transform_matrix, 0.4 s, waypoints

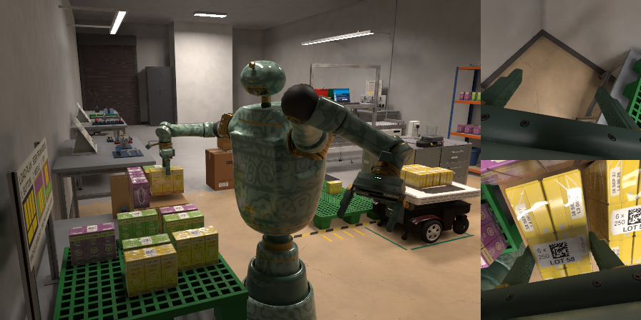R 208 -640 380, 1 0 -100, -22 -97 0, 75. L 220 558 515, 74 16 -66, 21 -98 0, 110. Base. Camera 920 1043 838, -56 -80 -22, -82 57 0
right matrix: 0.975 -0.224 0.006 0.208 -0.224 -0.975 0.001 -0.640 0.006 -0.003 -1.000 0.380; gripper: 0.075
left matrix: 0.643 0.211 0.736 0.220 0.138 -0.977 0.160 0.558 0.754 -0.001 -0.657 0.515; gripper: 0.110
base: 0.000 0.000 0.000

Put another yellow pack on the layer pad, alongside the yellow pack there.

right matrix: 0.974 -0.225 0.010 0.217 -0.225 -0.974 -0.006 -0.653 0.012 0.003 -1.000 0.358; gripper: 0.063
left matrix: 0.642 0.211 0.737 0.220 0.139 -0.977 0.159 0.559 0.754 0.000 -0.657 0.515
